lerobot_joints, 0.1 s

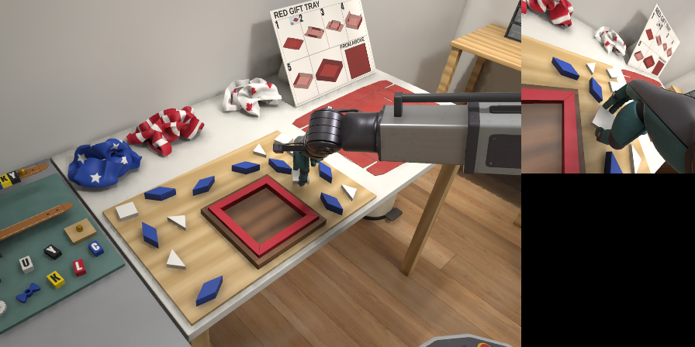R joints -40 76 116 -39 -65 81, 601 334 857, 1 -1 -100, 89 -46 2, 35, tips 15 21 122, 23 71 123, 6 71 123, -8 29 69, -16 30 60. Torso joints 701. Base. Camera -9 816 1492, 66 -40 -64, -49 -87 4
{"j1.pos": -39.9, "j2.pos": 75.9, "j3.pos": 116.2, "j4.pos": -38.7, "j5.pos": -64.9, "j6.pos": 80.7, "grip.pos": 38, "thumb_x.pos": 14.8, "thumb_y.pos": 21.0, "thumb_z.pos": 122.2, "index_x.pos": 23.3, "index_y.pos": 71.1, "index_z.pos": 123.2, "middle_x.pos": 5.8, "middle_y.pos": 71.0, "middle_z.pos": 122.8, "ring_x.pos": -7.8, "ring_y.pos": 28.9, "ring_z.pos": 69.3, "little_x.pos": -16.1, "little_y.pos": 30.0, "little_z.pos": 60.2, "t1.pos": 701.2, "forward.pos": 0.0, "left.pos": 0.0, "turn_left.pos": 0.0}

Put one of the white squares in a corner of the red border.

{"j1.pos": -42.0, "j2.pos": 76.4, "j3.pos": 93.8, "j4.pos": -36.6, "j5.pos": -58.4, "j6.pos": 70.3, "grip.pos": 22, "thumb_x.pos": 15.9, "thumb_y.pos": 35.3, "thumb_z.pos": 119.0, "index_x.pos": 22.6, "index_y.pos": 63.6, "index_z.pos": 122.2, "middle_x.pos": 5.6, "middle_y.pos": 63.7, "middle_z.pos": 120.8, "ring_x.pos": -7.8, "ring_y.pos": 28.1, "ring_z.pos": 65.7, "little_x.pos": -16.2, "little_y.pos": 30.0, "little_z.pos": 58.6, "t1.pos": 701.2, "forward.pos": 0.0, "left.pos": 0.0, "turn_left.pos": 0.0}
